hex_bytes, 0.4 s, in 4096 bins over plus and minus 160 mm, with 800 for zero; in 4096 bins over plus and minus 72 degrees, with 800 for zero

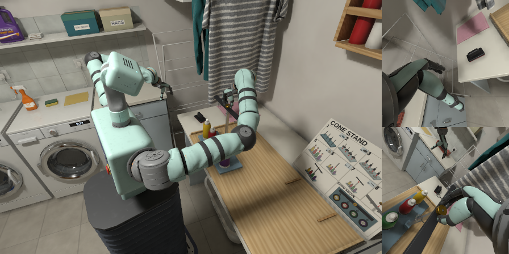R 155 545 890, -1 100 0, -41 -1 91, 22, tips 8 22 104, 21 55 105, 5 57 105. L -193 634 1181, 0 100 0, -63 -1 -77, 81, tips 13 10 103, 18 -89 104, 3 -90 105. Base. Camera 861, -3 60 80, 100 6 0

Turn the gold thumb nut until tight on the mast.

8008047F98028007E593082A7AE8007F38548008018397FF800800800800800800000800800800800800800800800800800800800
